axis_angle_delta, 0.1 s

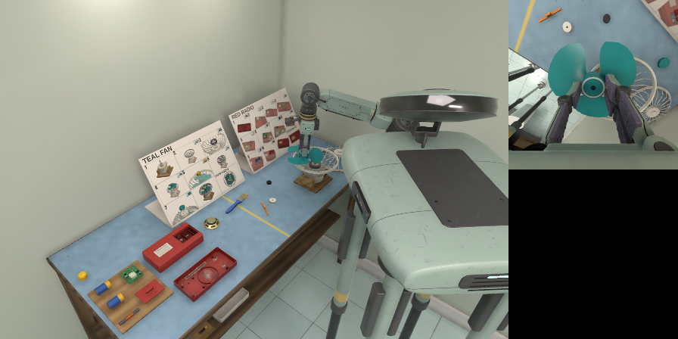R 654 191 219, 0 1 -100, 99 -14 -1, 39. Base. Camera -621 458 1043, 81 -4 -58, -5 -100 0

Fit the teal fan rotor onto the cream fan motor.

position: 4.2 -4.4 0.2; rotation: -0.76 -0.63 -0.14 0.4; gripper: 3.1
base: 0.0 0.0 0.0
